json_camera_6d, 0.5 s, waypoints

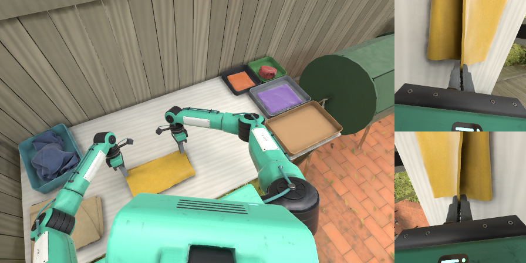R -82 101 1110, 13 86 49, -40 -41 82, 3. L -352 206 1036, 26 81 53, 40 41 -82, 3. Base. Camera 1067, 2 -53 -85
{"right": {"position": [-0.082, 0.101, 1.110], "rotation": [-0.908, 0.305, -0.285, -0.396, -0.408, 0.823], "gripper": 0.003}, "left": {"position": [-0.352, 0.206, 1.036], "rotation": [0.880, -0.422, 0.218, 0.399, 0.409, -0.821], "gripper": 0.003}, "base": [0.000, 0.000, 0.000]}

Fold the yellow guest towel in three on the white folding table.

{"right": {"position": [-0.081, 0.100, 1.120], "rotation": [-0.909, 0.305, -0.283, -0.391, -0.393, 0.832], "gripper": 0.004}, "left": {"position": [-0.352, 0.204, 1.047], "rotation": [0.879, -0.424, 0.218, 0.395, 0.393, -0.830], "gripper": 0.000}, "base": [0.000, 0.000, 0.000]}
